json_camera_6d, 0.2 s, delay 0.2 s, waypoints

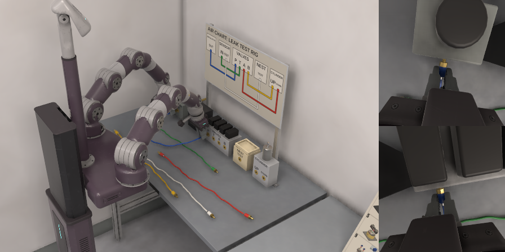R 64 47 2458, 21 73 65, 56 46 -69, 13. L -94 -77 2644, 20 73 65, 56 46 -69, 13. Base. Camera 1438, 0 -83 -55
{"right": {"position": [0.064, 0.047, 2.458], "rotation": [0.800, -0.511, 0.315, 0.563, 0.457, -0.689], "gripper": 0.013}, "left": {"position": [-0.094, -0.077, 2.644], "rotation": [0.802, -0.503, 0.323, 0.564, 0.458, -0.687], "gripper": 0.013}, "base": [0.000, 0.000, 0.000]}

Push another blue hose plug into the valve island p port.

{"right": {"position": [0.068, 0.045, 2.459], "rotation": [0.796, -0.521, 0.309, 0.565, 0.454, -0.689], "gripper": 0.000}, "left": {"position": [-0.090, -0.079, 2.646], "rotation": [0.795, -0.515, 0.321, 0.572, 0.457, -0.681], "gripper": 0.000}, "base": [0.000, 0.000, 0.000]}
